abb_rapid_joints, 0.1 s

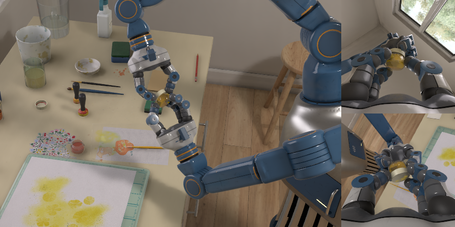R joints 33 32 5 83 16 76 -11, 465 -326 269, 1 65 -76, 92 -30 -25, 26, tips 0 -24 114, 16 25 117, -17 23 116. L joints -10 103 26 57 95 85 113, 471 -297 238, 4 -74 67, 99 -4 -11, 21, tips 0 22 115, 20 -20 116, -25 -24 117. Torso joints 179. Camera 1175 610 1142, -49 -61 -63, -80 60 5
T_ROB_R: MoveAbsJ [33.3,31.7,4.9,83.0,16.0,75.7,-11.1], vmax, fine, tool0;
T_ROB_R: g_MoveTo 25.6;
T_ROB_R: Set_thumb [0.0,-24.0,114.4];
T_ROB_R: Set_index [16.4,24.9,116.6];
T_ROB_R: Set_middle [-17.4,23.5,116.4];
T_ROB_L: MoveAbsJ [-10.3,102.9,25.7,57.2,95.0,85.4,112.9], vmax, fine, tool0;
T_ROB_L: g_MoveTo 21.4;
T_ROB_L: Set_thumb [0.0,22.2,115.5];
T_ROB_L: Set_index [20.3,-20.1,115.7];
T_ROB_L: Set_middle [-24.9,-23.6,116.9];
Set_torso [178.7];

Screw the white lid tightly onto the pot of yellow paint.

T_ROB_R: MoveAbsJ [33.2,31.8,5.0,83.3,16.2,75.5,-11.2], vmax, fine, tool0;
T_ROB_R: g_MoveTo 10.3;
T_ROB_R: Set_thumb [0.5,-21.7,114.0];
T_ROB_R: Set_index [15.9,20.1,114.7];
T_ROB_R: Set_middle [-16.9,21.4,115.5];
T_ROB_L: MoveAbsJ [-10.5,102.8,25.8,57.4,95.1,84.9,112.8], vmax, fine, tool0;
T_ROB_L: g_MoveTo 19.6;
T_ROB_L: Set_thumb [0.0,20.9,115.1];
T_ROB_L: Set_index [15.8,-21.0,116.4];
T_ROB_L: Set_middle [-15.2,-21.2,116.9];
